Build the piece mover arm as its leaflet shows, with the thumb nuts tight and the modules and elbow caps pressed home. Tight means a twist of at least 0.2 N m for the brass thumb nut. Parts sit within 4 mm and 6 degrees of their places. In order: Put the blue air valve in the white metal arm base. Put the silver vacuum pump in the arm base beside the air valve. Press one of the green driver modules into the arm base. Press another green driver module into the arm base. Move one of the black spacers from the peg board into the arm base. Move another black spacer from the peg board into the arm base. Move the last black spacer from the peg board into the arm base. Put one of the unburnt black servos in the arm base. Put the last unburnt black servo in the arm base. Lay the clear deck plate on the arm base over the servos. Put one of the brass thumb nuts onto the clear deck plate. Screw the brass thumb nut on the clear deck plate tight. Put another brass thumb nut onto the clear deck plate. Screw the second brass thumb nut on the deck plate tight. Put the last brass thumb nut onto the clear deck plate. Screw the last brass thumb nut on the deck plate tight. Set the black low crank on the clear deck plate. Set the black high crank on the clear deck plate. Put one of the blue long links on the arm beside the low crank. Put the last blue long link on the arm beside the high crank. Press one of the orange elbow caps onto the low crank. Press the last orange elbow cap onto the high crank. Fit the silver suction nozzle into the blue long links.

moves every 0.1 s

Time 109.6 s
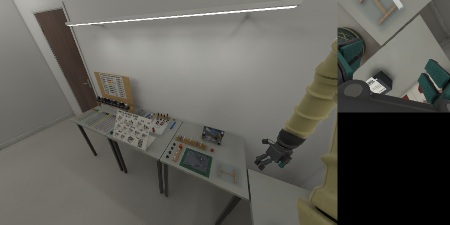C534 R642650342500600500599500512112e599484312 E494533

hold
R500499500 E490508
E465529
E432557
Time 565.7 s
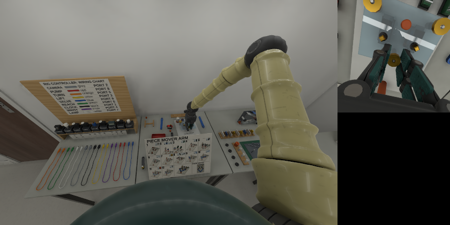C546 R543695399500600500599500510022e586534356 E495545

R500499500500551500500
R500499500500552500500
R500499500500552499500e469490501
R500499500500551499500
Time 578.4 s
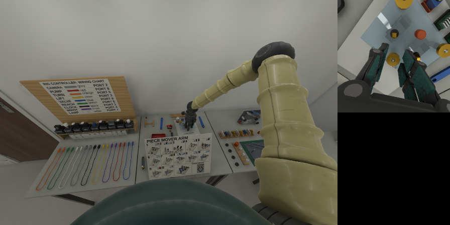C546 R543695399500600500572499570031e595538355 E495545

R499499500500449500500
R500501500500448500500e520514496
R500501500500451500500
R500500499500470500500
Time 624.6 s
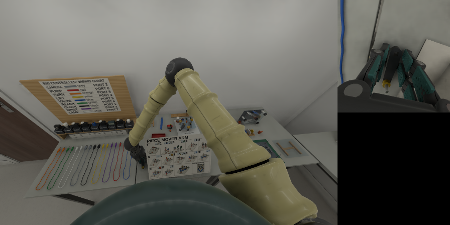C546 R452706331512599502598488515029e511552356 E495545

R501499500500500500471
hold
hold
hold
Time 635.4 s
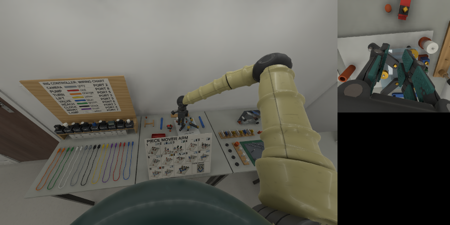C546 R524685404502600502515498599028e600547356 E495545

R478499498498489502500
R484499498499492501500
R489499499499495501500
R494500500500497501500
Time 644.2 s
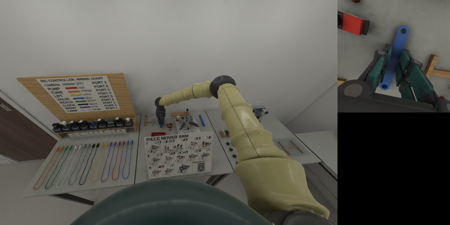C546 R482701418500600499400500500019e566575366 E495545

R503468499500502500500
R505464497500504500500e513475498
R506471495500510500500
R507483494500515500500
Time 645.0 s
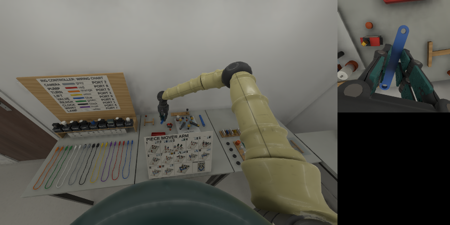C546 R489683413500600500407500537019e574558364 E495545

R513494492500518500500
R512497491500518500500
R512497490499517500500e511492497
R513497490499517500500
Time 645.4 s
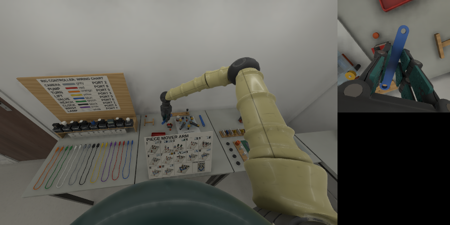C546 R494682409500600500421500561019e579554363 E495545

R513498491500517500500
R513498491500517499500e509492496
R512496491500517499500
R512496491500517500500
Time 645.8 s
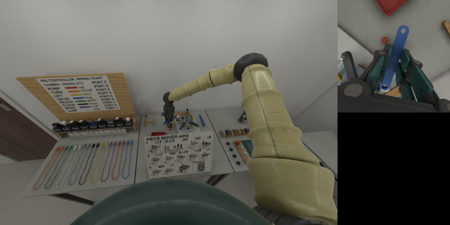C546 R500680406500600500437500577019e583549361 E495545

R513497492500517500500
R513498491499517500500
R513497491499517500500e509492496
R513498491500517499500
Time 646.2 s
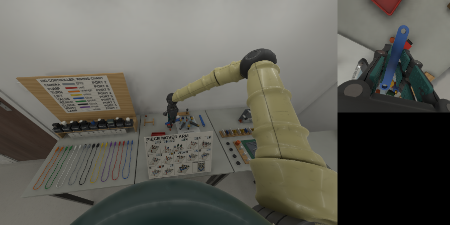C546 R506680402500600500463500593019e587545359 E495545

R513497492500518499500e508492496
R513498492500518500500
R514499491500517500500
R513498491500515500500
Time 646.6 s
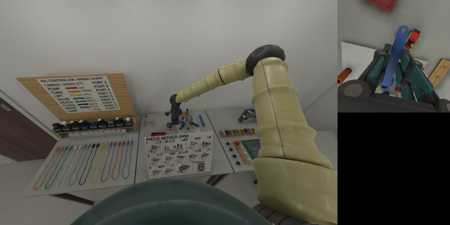C546 R512679399500600500486500599019e590541357 E495545

R508498495500510500500
R502499498
hold
hold
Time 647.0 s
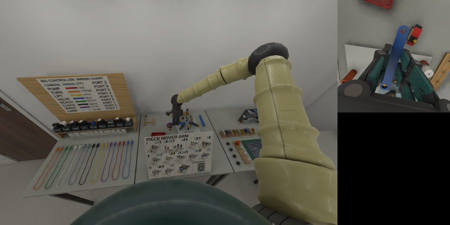C546 R514679397500600500494500600019e591539356 E495545

R505499496500507500500
R511499493500515500500e507495496
R513499491500517500500
R513499491500517500500
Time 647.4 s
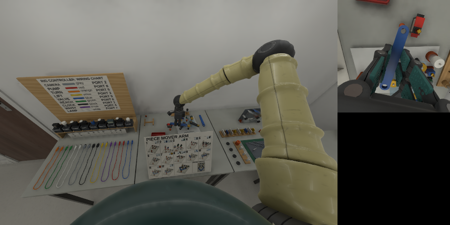C546 R518678394500600500515500599019e594537355 E495545

R512499490500517499500e506492496
R512500490499518499500
R512500490499518500500
R513500491500517500500
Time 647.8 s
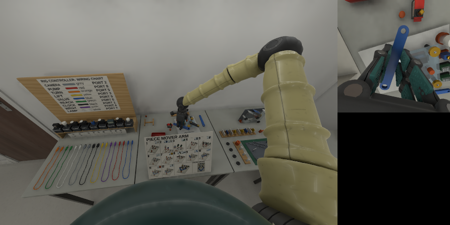C546 R524679390500600500541500591019e596534353 E495545

R514500491500517500500
R513500490500516500500e506493495
R514501490500513499500
R515503489500509499500
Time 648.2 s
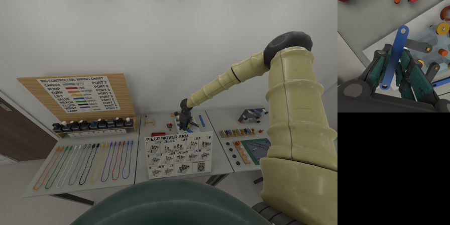C546 R529679387500600500559500581019e598530351 E495545

R514502490500504500500
R512501492
R507501495
R502502498e504504500
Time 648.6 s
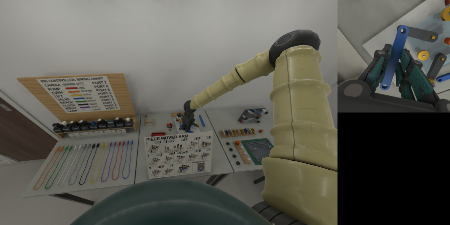C546 R535680383500600500562500578019e601529349 E495545

R500503500
R499503500
R499502500
R500501500
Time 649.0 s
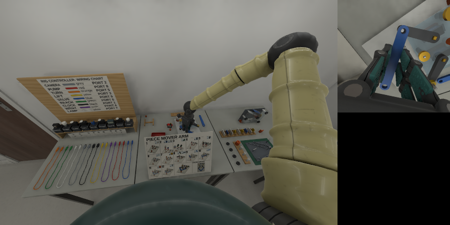C546 R535682383500600500562500579019e602530350 E495545

R500501500
hold
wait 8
R500500499
R500501498500501500500
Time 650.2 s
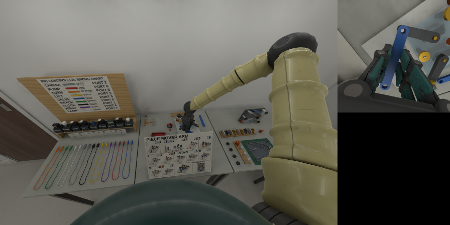C546 R535682383500600500562500579019e602531350 E495545

R499502498
hold
R500500500
R500501500
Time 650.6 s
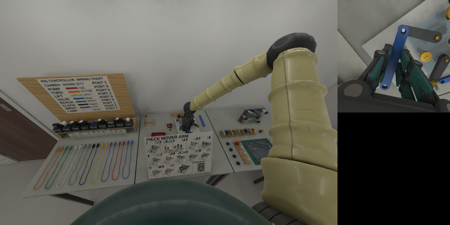C546 R535683383500600500563500578019e601531350 E495545

R500503500
R500504500
R500504500
R499504500
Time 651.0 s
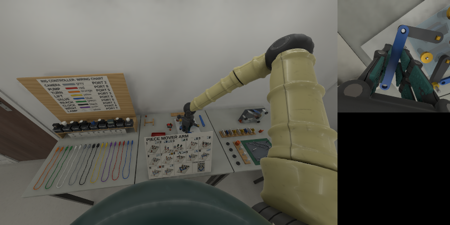C546 R535684383500600500563500578019e601532351 E495545

R499504500
R500503500
R500503500
R500503499
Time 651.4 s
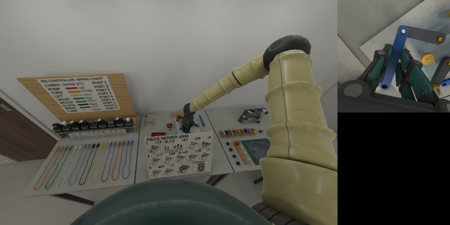C546 R535686383500600500563500578019e600533351 E495545

R499504499
R499503499
R500500500
hold
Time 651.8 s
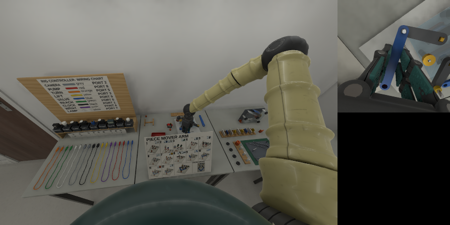C546 R535687383500600500563500578019e599533352 E495545

hold
hold
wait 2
R499500499500500500515
R499500499500500500512
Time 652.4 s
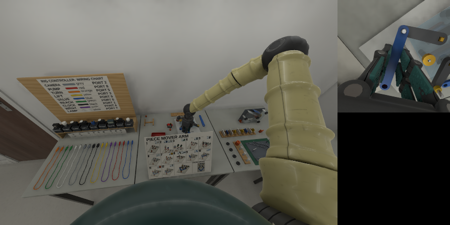C546 R535687383500600500563500578023e599533352 E495545

hold
hold
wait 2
R500499500
R500494500
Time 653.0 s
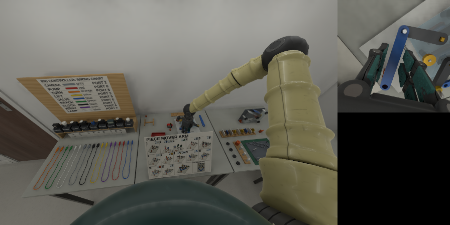C546 R535687383500600500563500578032e599533352 E495545

R501485500
R506480505501501500500
R514480513500503500500
R522486521500507500500e522499490
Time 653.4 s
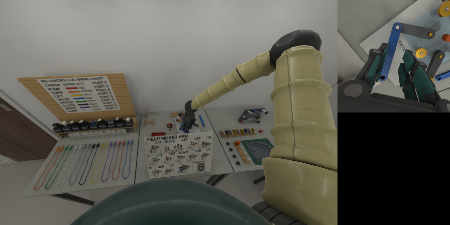C546 R538680386500600500564500577032e604528349 E495545

R526495526500512500500
R526501527500515500500
R525501528500516500500
R525500528500516500500e512509497
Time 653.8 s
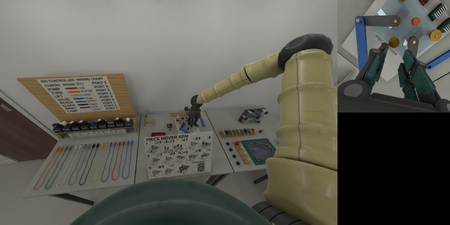C546 R549679398500600500579500561032e610531346 E495545

R526499527500515500500
R525500525501514500500
R521500522501512500500e507506499
R514500516500509499500
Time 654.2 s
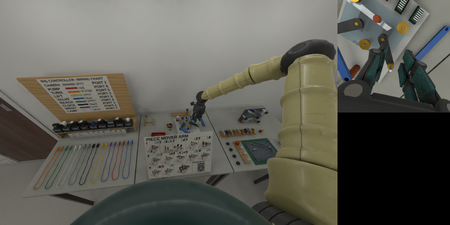C546 R559679409499600500590500543032e615535345 E495545

R509500510500507499500
R505500505501504500500
R502500502
hold
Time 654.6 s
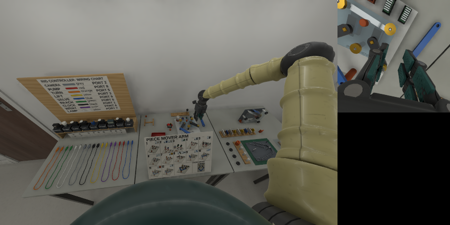C546 R562679412500600501593500537032e615536346 E495545

hold
hold
hold
hold
hold
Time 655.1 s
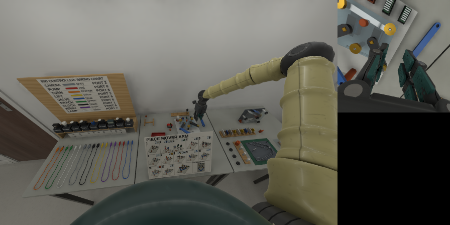C546 R562679412500600501593500537032e615536346 E495545

hold
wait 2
R507501507500503500500
R516504515499507500500
R524507524499510500500e506517502
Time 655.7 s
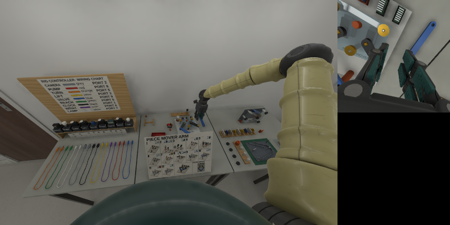C546 R566680416500600500595500533032e616538346 E495545

R529511530500512500500
R528520528500514499500
R523527522500513499500
R514531514e498529508
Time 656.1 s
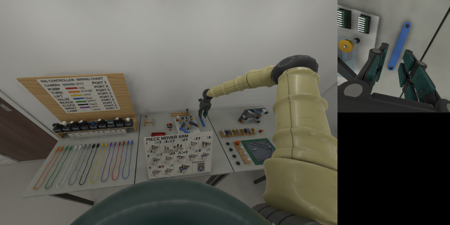C546 R577688427500600499599500514032e615548349 E495545

R506530507501502500500
R503524502
R500516501
R499509500
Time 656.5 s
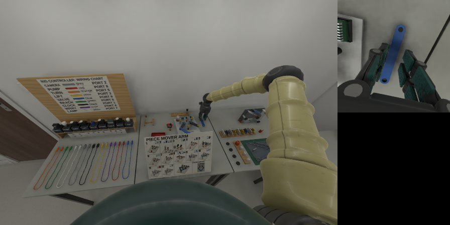C546 R579699429500600499599500512032e614557351 E495545

R498505500
R499503500
R500503499
R500502499
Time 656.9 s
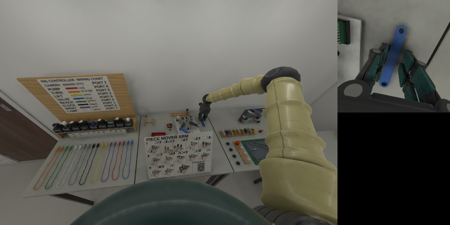C546 R579701429500600500599500512032e614558352 E495545

R499501499
hold
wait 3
R499500499
R499501499
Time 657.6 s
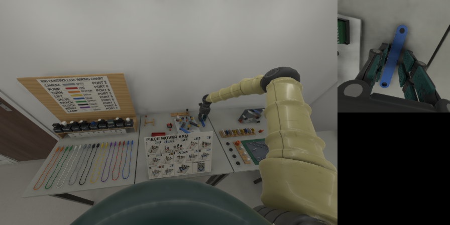C546 R579702429500600500599500512032e613558352 E495545

R499502500
R499502500
R499501500
R499501500
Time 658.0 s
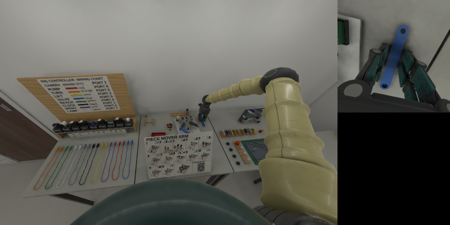C546 R579703429500600500599500512032e613559352 E495545

R499501500
R500502500
R500502500
R500499500
hold
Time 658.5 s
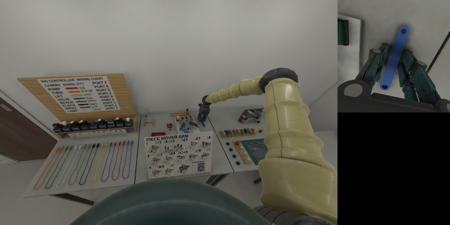C546 R579703429500600500599500512032e613560353 E495545

hold
hold
hold
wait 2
R499500499500500500468
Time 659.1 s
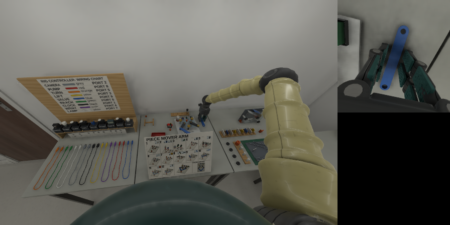C546 R579703429500600500599500512032e613559352 E495545

hold
R500499500
hold
hold
hold
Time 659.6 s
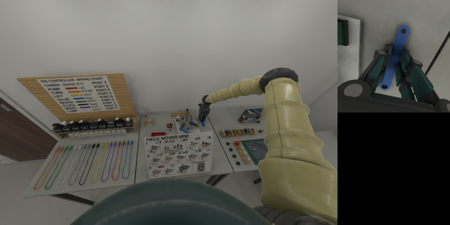C546 R579703429500600500599500512019e613559352 E495545

R499489499
R499477499
R499465499500502500500
R498458497500505500500e508471490
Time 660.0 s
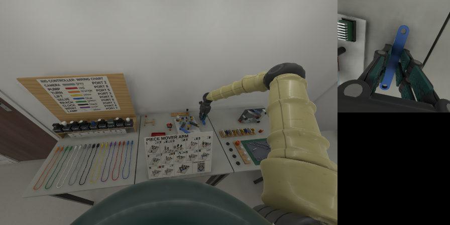C546 R579694429500600500599500511019e614552351 E495545

R493459488500510500500
R489465478500514500500
R483476468499517500500
R477487462499518500500e491469494
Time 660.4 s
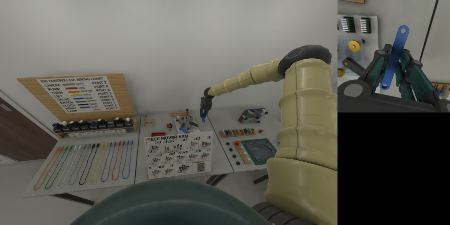C546 R574680420500600501600500491019e615536346 E495545

R476493460499517500500
R477495461499517500500
R477497460499517500500e478473499
R476499460499516500500
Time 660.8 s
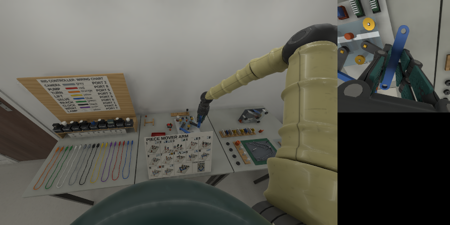C546 R565677403500600501594500465019e607523344 E495545

R479501464500513500500e475480502
R484503471500508500500
R489504479499504500500
R493502487
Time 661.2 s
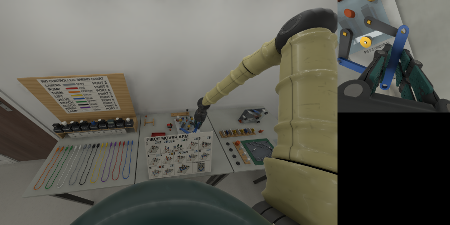C546 R558679390500600501588500453019e597516345 E495545

R496502493
R498502497
R499503499
R500503500
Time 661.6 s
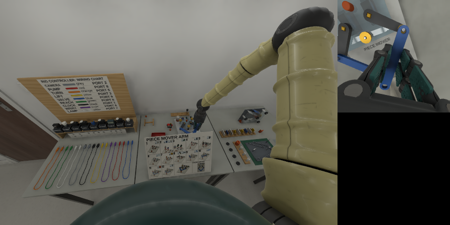C546 R557680388500600500588500452019e595516346 E495545

R500502500
R500501500
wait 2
R499500500
hold
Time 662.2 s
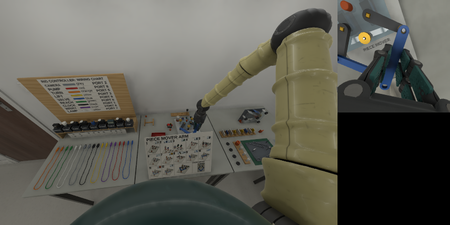C546 R557681388500600500588500452019e595517346 E495545

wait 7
R500500500
R501503500
R501504500
hold
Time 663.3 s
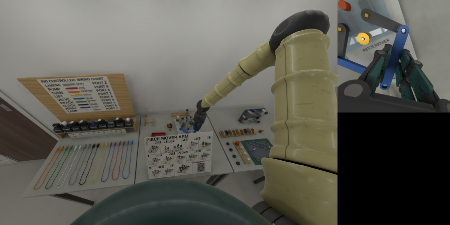C546 R557682388500600500588500452019e595518347 E495545

R500501500
R500501500
R500502500
R500503500
